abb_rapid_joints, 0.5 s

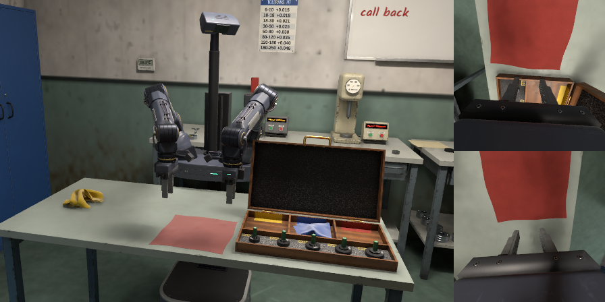R joints -19 65 1 52 -21 72 -62, 614 -17 144, -1 0 -100, 100 -1 -1, 42. L joints 5 53 11 63 -31 69 -76, 612 220 147, -1 0 -100, -100 1 1, 42. Torso joints 597. Base. Camera 1863 431 636, -95 -18 -24, -19 98 3
T_ROB_R: MoveAbsJ [-19.1,64.9,1.1,51.5,-20.8,71.9,-61.7], vmax, fine, tool0;
T_ROB_R: g_MoveTo 41.6;
T_ROB_L: MoveAbsJ [4.9,52.6,11.4,62.8,-31.1,69.3,-76.0], vmax, fine, tool0;
T_ROB_L: g_MoveTo 41.7;
Set_torso [596.8];
Set_base [0.0,0.0,0.0];

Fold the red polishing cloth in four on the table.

T_ROB_R: MoveAbsJ [-16.8,73.4,0.5,49.0,-21.6,65.3,-62.0], vmax, fine, tool0;
T_ROB_L: MoveAbsJ [6.8,61.1,9.8,60.7,-32.7,62.0,-76.1], vmax, fine, tool0;
Set_base [0.0,-0.2,0.0];
